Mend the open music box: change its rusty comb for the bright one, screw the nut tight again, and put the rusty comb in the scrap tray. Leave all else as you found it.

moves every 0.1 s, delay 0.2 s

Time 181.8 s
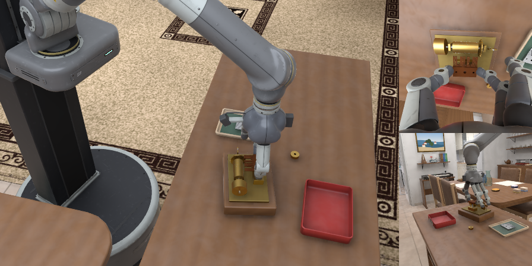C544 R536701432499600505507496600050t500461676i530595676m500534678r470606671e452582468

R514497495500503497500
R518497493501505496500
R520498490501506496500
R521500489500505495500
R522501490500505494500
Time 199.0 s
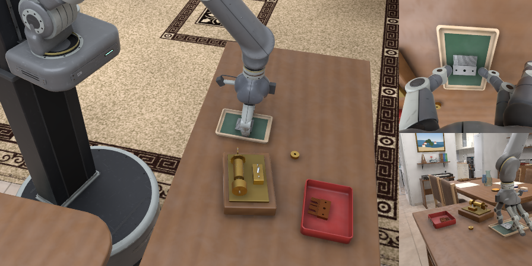C544 R536720490500600505528495596061t500456677i530625657m500540678r470624657e462578492

Rt500502499
R499499501
hold
hold
Rt500498501m500503501
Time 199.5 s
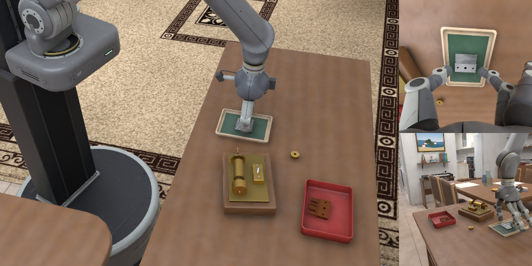C544 R535716490500600505527496596060t500457676i530625657m500540678r470624657e461576492

Rt500486504m500515503
Rt500468504m500532503
Rt500456500m500543500
Rt500465498m500537497
hold
Rt500489496
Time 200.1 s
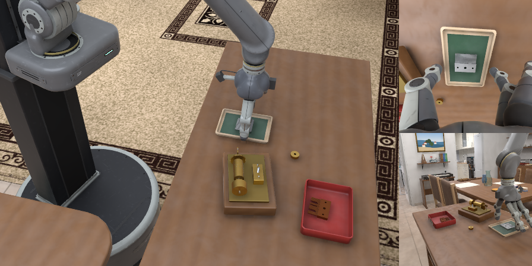C544 R535716490500600505527496596129t500424680i530625657m500576682r470624657e461576492

Rm500502499
hold
Rt500505499m500492500
Rt500511500m500488500
Rt500512500
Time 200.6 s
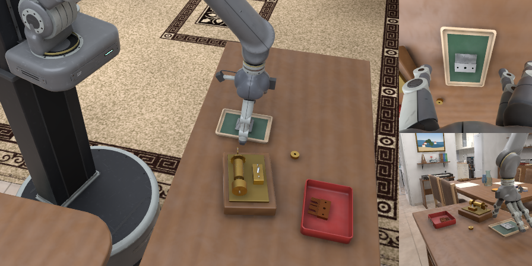C544 R535716490500600505527496596152t500409676i530625657m500590678r470624657e461576492

Rt500510499m500490499
Rt500507499m500490499
Rt500506499m500490499
Rt500506500m500489500
Rt500507500m500488500
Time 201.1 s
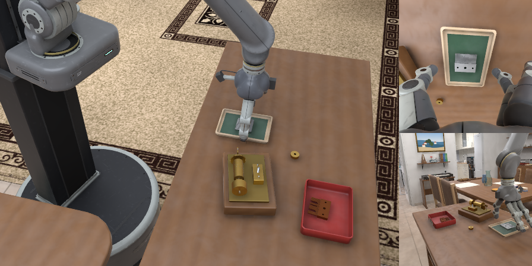C544 R535716490500600505527496596124t500424676i530625657m500572678r470624657e461576492

Rt500507500m500487500
Rt500508500m500488500
Rt500509500m500488500
Rt500509500m500488496
Rt500509500m500488492
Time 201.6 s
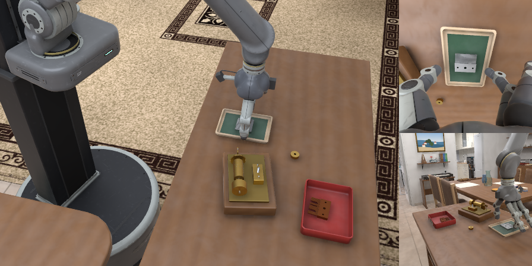C544 R535716490500600505527496596096t500434676i530625657m500553678r470624657e461576492

Rt500509500m500494496
Rt500510500m500497496
Rt500510500
Rt500511495
Rt500502499m500498499
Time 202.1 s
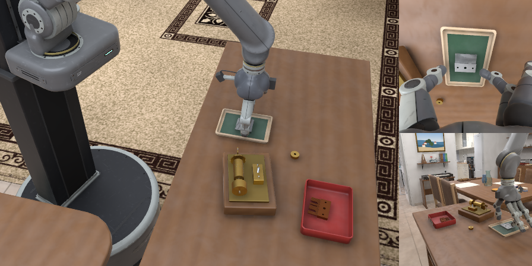C544 R535716490500600505527496596073t500445676i530625657m500542672r470624657e461576492

Rt500503500i500497502m500494498r500498502
Rt500504496i500499500m500500499r500501500
Rt500506499i500498501m500496499r500498502
Rt500503495i500502498m500504501r500501499
Rt500501500i500502499m500499500
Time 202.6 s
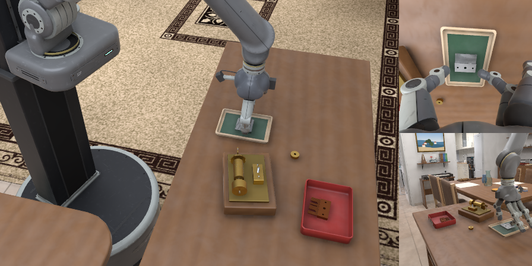C544 R535716490500600505527496596061t500454673i530623658m500538669r470625657e461576492

Rt500500496i500501500m500503501r500504496
Rt500500497i500501500
R499501501
R499502501
Rm500501500r500503497
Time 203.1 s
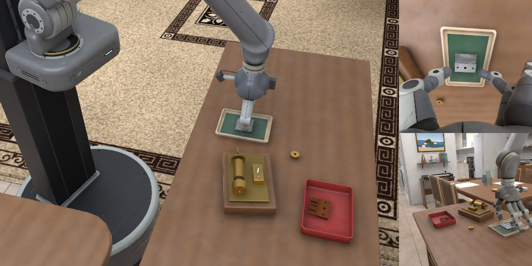C544 R535717490500600505527496596061t500456669i530625657m500540670r470622660e461576492

R499502501
hold
hold
R500501500
R500502500r500503497
hold
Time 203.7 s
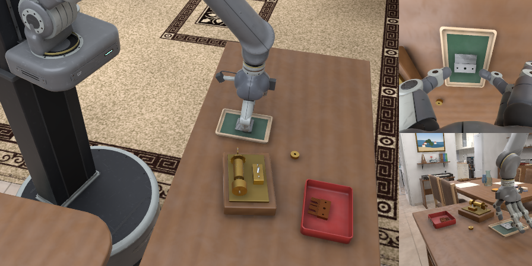C544 R535717490500600505527496596061t500457668i530625657m500541670r470621660e461576492

hold
Rr500503497
R499500501
R499502501r500503497
R499506501501500500500r500503497
R498509500r500503497
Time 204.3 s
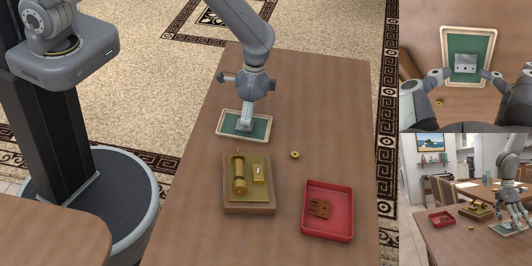C544 R536718490500600505527496596061t500456668i530625657m500541670r470619662e462577492

R498509500r500506494
R498508501
R499507502
R499506501
R499505500
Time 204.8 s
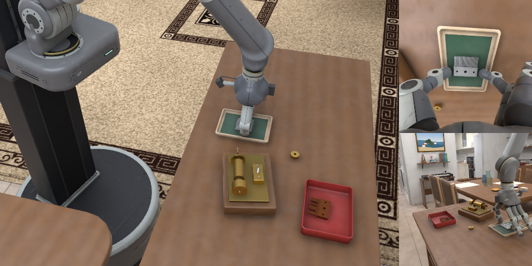C544 R535722490500600506527495596061t500457668i530625657m500541670r470618662e464579491

R499504500
R499505500
hold
Rt500498501
Rt500498502
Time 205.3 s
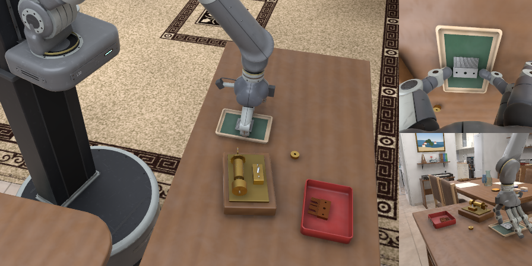C544 R535723490500600505528496596060t500458667i530625657m500541670r470619662e464580491

hold
Rt500497502
Rt500503496m500495493
Rt500504492
R499506501m500495493
R499504502m500496495
R498502501m500501500
Rt500499505i500499500m500498500r500505495
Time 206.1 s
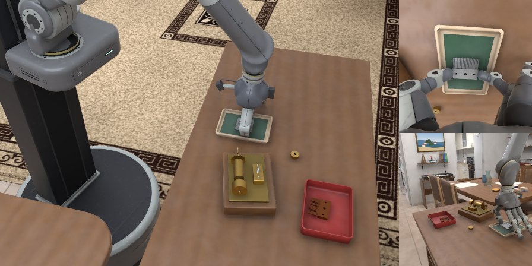C544 R535724490500600505527495596051t500462661i530625657m500536663r470619662e465580491

Rt500499507i500497503m500496501r500503498
Ri500495504m500495499r500500499
Rt500503500i500496503m500494496r500499501
Ri500496503r500496503
Rt500504496i500494505r500492506
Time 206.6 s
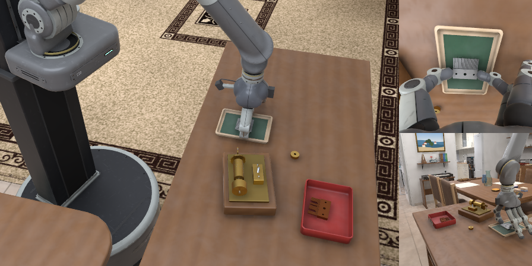C544 R535724490500600505527495596049t500461664i530620661m500534662r470619662e464580491

R499503501i500493505m500497499r500496503
Ri500495503r500496503
Ri500499500r500497502
Ri500498501r500497502
Ri500496502
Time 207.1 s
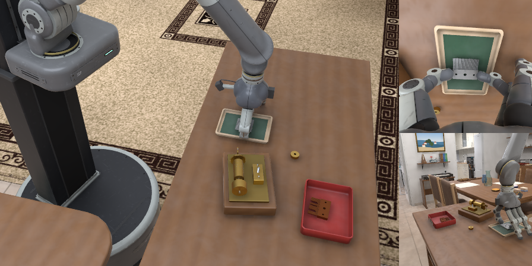C544 R535724490500600506527495596048t500462661i530612667m500533660r470612667e465580491

hold
Rr500498501
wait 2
R499501500
R499500500
R500499501
R500498501t500503497m500495499r500499500
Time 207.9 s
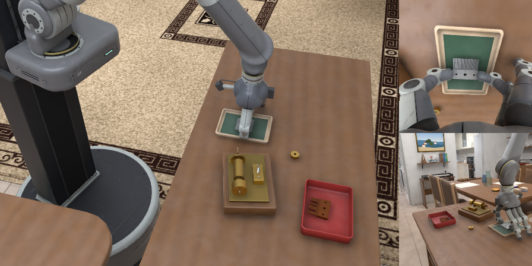C544 R535724490500600506527494596047t500463661i530607669m500534660r470609669e464580490

R499496500
R499497500t500504497i500499501m500494499r500498501
R499498501i500496503r500496503
Rt500505497i500494503m500493498r500494504
R499500501i500492504m500492498r500492504
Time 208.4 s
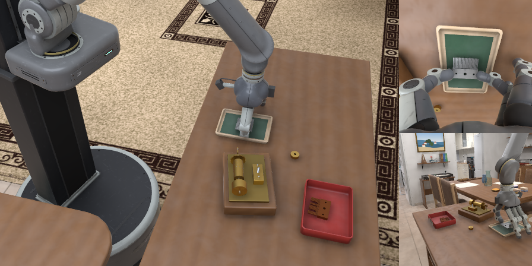C544 R535723489500600506527495596046t500464659i530607670m500533661r470607670e464580491

Ri500492504r500494503
R499499500t500505498i500494503r500494503
R499498501
R499497501m500491497r500496502
R499496502
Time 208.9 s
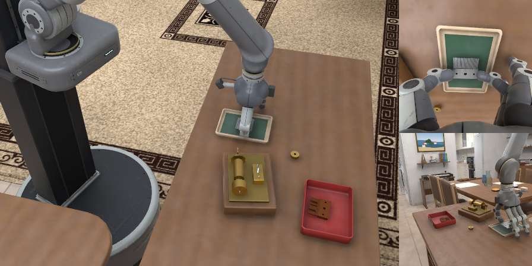C544 R535722489500600506527495596046t500464659i530597675m500533662r470598675e464579491

hold
Ri500499501
hold
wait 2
R499497501
R499494500
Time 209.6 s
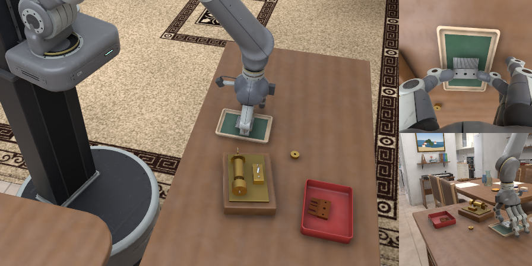C544 R535721490500600506527495596046t500464659i530595676m500533662r470595676e463579491

R499492500
R499491500
R500489499500499500500
R500486499
R501484497501499500500
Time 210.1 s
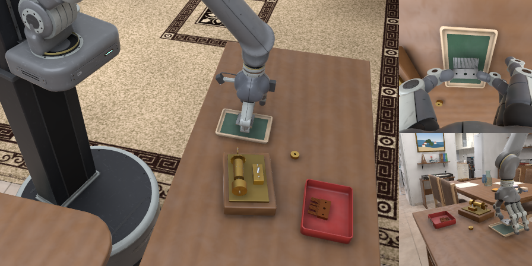C544 R535717489500600506527495596046t500464659i530595676m500533662r470595676e462577491

R501483494501499500500
R502483490501499500500
R504484488501498500500
R504486486
R504488485500498500500
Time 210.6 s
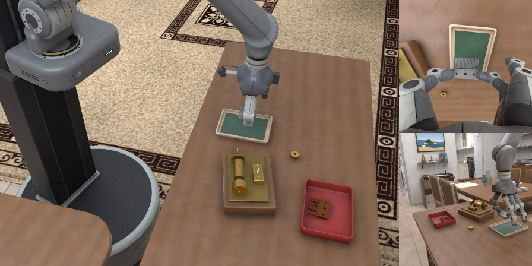C544 R537708486500600507525493597046t500464659i530595676m500533662r470595676e458574490

R503491485500498500500
R502494484501498500500
R503496483
R502496483500498500500
R502495483500498500500
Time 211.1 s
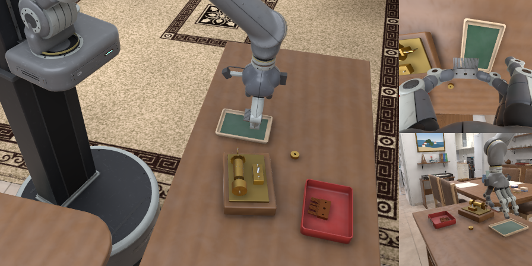C544 R539703476500600508521492597046t500464659i530595676m500533662r470595676e456574486

R501495481500498500500
R501496480500498499500
R500497481500498500500
R500498480500498500500
R500499481500498500500
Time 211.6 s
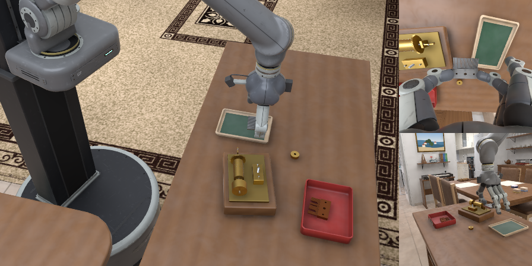C544 R540700466500600509517491598046t500464659i530595676m500533662r470595676e455575481

R499499481500498500500
R498499481500498500500
R497500481500498500500
R496501481500498500500
R496500481500497500500
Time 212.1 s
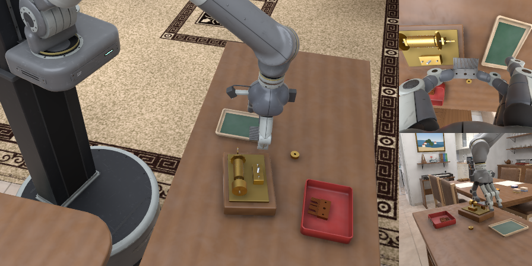C544 R540700455499600509513491599046t500464659i530595676m500533662r470595676e455578476

R496499482500497500500
R496500482500498500500
R496501482
R495501482500499500500
R495500482
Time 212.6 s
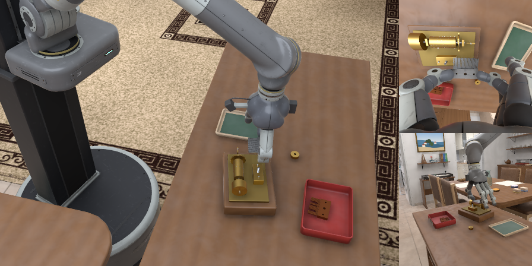C544 R539700443498599510508490599046t500464659i530595676m500533662r470595676e453582470

R495502485
R496504488
R497506490
R497507492
R497505494
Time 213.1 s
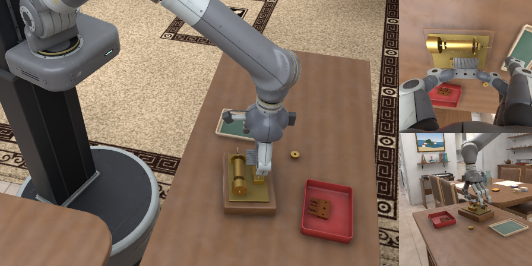C544 R537702434498599510508490599046t500464659i530595676m500533662r470595676e453584466

R498502496
R498501499
hold
R499500501
hold
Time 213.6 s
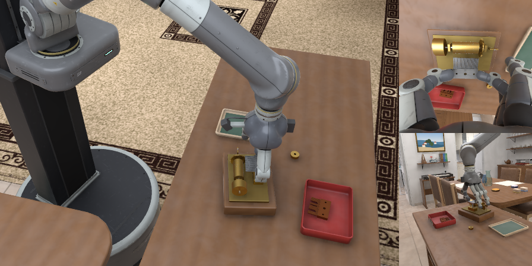C544 R536703432498599510508490599046t500464659i530595676m500533662r470595676e453585465

hold
R498502502500499500500
R498503502
R499503501500499500500
hold
R499501501
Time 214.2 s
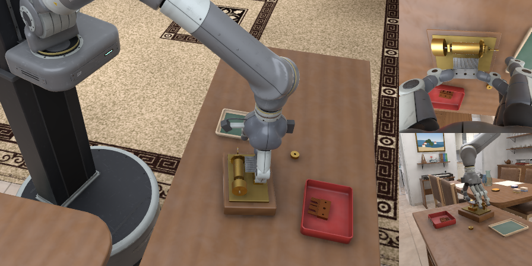C544 R536704432497599510507490599046t500464659i530595676m500533662r470595676e453586465

hold
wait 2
R498500502
R498501502
R498502501
R498502501
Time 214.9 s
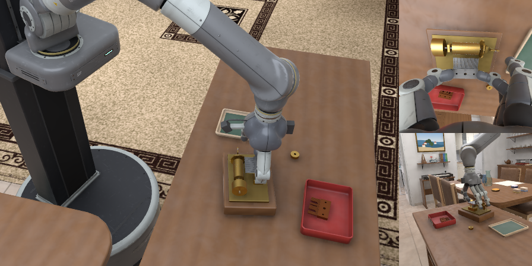C544 R536705432497599510506490599046t500464659i530595676m500533662r470595676e453586465

R499502501
hold
R499502501
R498503501
R498503501
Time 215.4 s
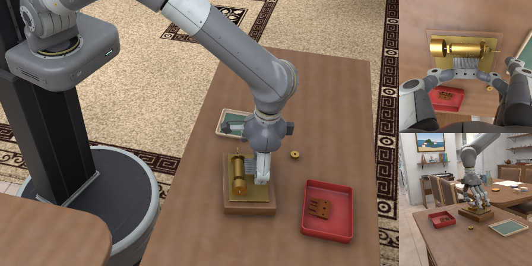C544 R536706432497599510506490599046t500464659i530595676m500533662r470595676e454586465

R498502501
hold
hold
R499501501
R500502501
R500502501
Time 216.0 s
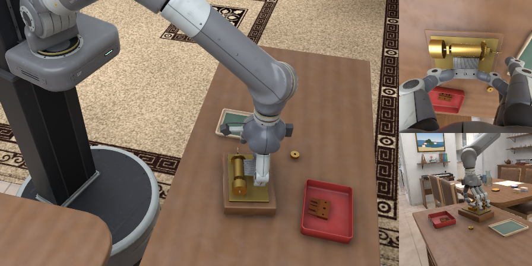C544 R536707432497599510506490599046t500464659i530595676m500533662r470595676e454587464

R499502501
hold
R499502501
R499502501
R499502501
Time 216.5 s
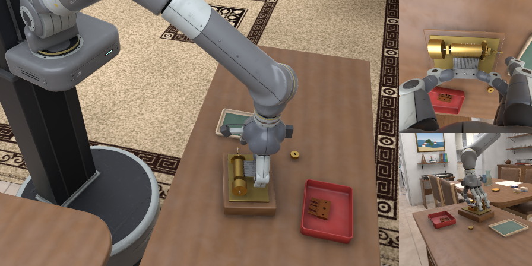C544 R536708432497599510506490599046t500464659i530595676m500533662r470595676e454588464

R499503501
R499503501
R499503501
hold
R499502502
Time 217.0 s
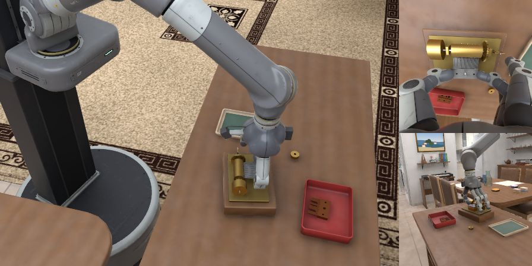C544 R536710432497599510506490599046t500464659i530595676m500533662r470595676e454588464

R499503502
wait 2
Rt500503499m500496499
R499502502t500501500m500499500
Rt500499501m500501503
Rt500497505m500503505
R499501502t500496506m500505507
Rt500491513i500508496m500509513r500508496
R499500501t500492512i500517491m500509512r500517491
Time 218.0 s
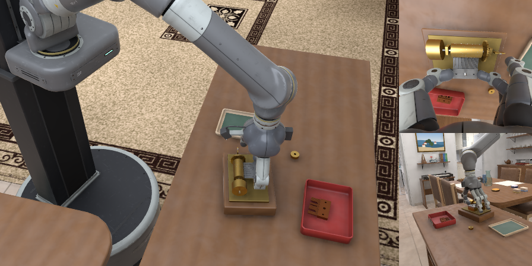C544 R536710432498599510506490599050t500462661i530595676m500536665r470595676e455588464

R499499501t500495508i500523486m500506506r500517490
R499496501i500516489m500501501r500516489
R498494501i500512491r500514490
R499490501499500499500i500508493r500512491
R500488501497501499500i500507494r500508494
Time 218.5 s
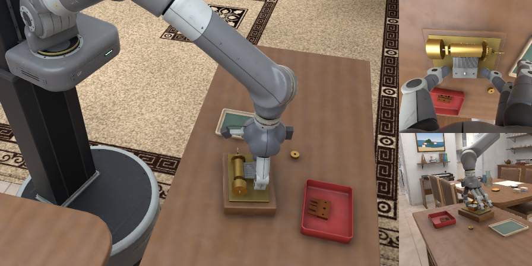C544 R536709432497599510506490599068t500453674i530616664m500545676r470614665e454588464

R499486502496501499500t500499500r500503497
R498488503496500499500t500499500
R499492502t500499500
hold
Rr500503497
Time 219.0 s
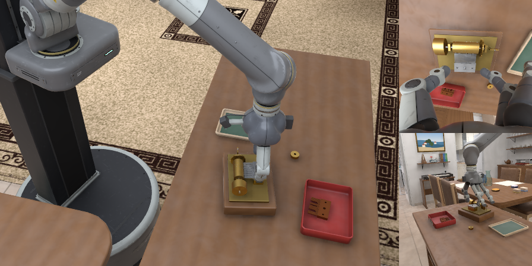C544 R536702432499600504507496600068t500453673i530624657m500544676r470621661e452582468

Rr500503497
Rt500503495m500497493r500505496
R500502501t500509490m500489484
R501504501t500512485m500489485
R500504501500499500500t500511488m500490490
R499504502m500490497
